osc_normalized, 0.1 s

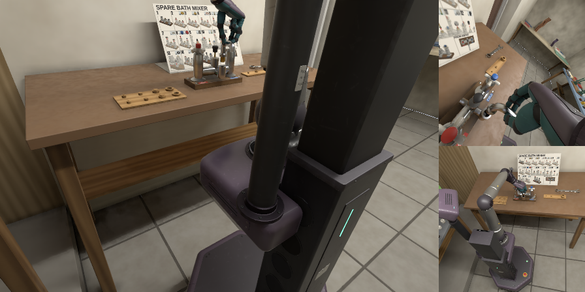R 466 -137 1015, 0 0 -100, 1 -100 0, 12, tips 16 32 124, 24 60 125, 5 58 125, -10 43 56, -22 42 51. Base. Camera -275 412 1151, 68 -50 -53, -56 -83 5

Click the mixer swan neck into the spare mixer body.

[-0.004, 0.000, 0.000, 0.000, 0.000, 0.014, 1.00, 0.000, 0.000, 0.000, 0.000, 0.000, 0.000, 0.000, 0.000, 0.000, 0.000, 0.000, 0.000, 0.000, 0.000, 0.000, 0.000, 0.000, 0.000]
